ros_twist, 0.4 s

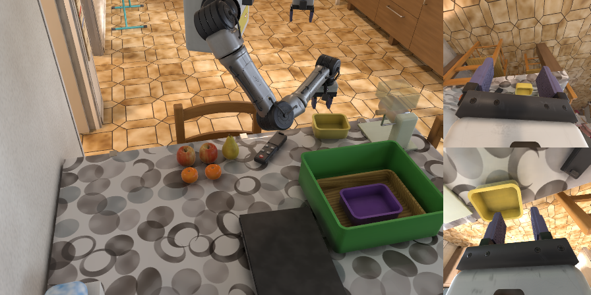R 418 15 164, 0 0 -100, -97 -24 0, 48. L 282 499 318, 0 0 -100, 99 10 0, 80. Camera 330 -1414 1083, -17 75 -64, 98 22 0

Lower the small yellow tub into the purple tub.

right_twist: {linear: {x: -0.014, y: 0.048, z: -0.143}, angular: {x: -0.01, y: 0.01, z: -0.06}}
right_gripper: {position: 0.048}
left_twist: {linear: {x: 0.000, y: 0.000, z: 0.000}, angular: {x: 0.00, y: 0.00, z: 0.00}}
left_gripper: {position: 0.080}
